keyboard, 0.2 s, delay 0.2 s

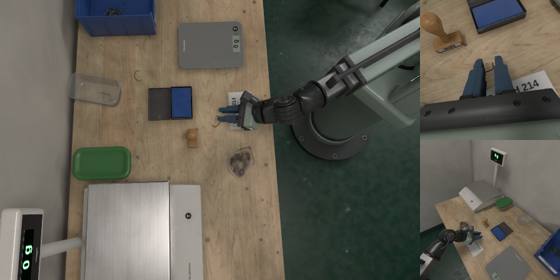R 52 1001 298, -79 60 12, 15 0 99, 18. Camera 1035, 1 98 21, 100 -1 0

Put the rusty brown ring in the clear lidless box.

> a2 f5
